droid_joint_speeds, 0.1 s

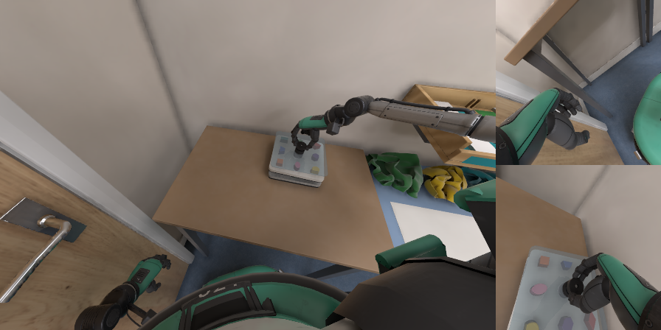R joints 84 82 -97 103 96 -38 -18, 478 -351 919, -1 0 -100, 84 54 -1, 28, tips 15 24 124, 24 67 125, 6 69 126, -10 40 59, -21 40 54. L joints -36 32 -7 108 34 -27 -20, 245 238 644, 0 1 -100, -88 47 1, 40, tips 15 -19 125, 21 -74 125, 4 -74 125, -12 -75 122, -27 -77 109. Torso joints 302. Base. Camera 105 -22 1351, 60 -19 -78, -28 -96 2

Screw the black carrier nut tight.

[-0.06, 0.07, 0.02, 0.49, -1.78, -0.21, 2.72, 0.86, -0.002, -0.024, 0.011, 0.001, 0.020, 0.010, -0.002, 0.010, 0.011, 0.000, 0.000, 0.000, -0.003, 0.008, -0.010, 0.00, 0.00, 0.00, 0.00, 0.00, 0.00, 0.00, 0.58, 0.000, 0.000, 0.000, 0.000, 0.000, 0.000, 0.000, 0.000, 0.000, 0.000, 0.000, 0.000, 0.000, 0.000, 0.000, 0.000, 0.000, 0.000, 0.00]
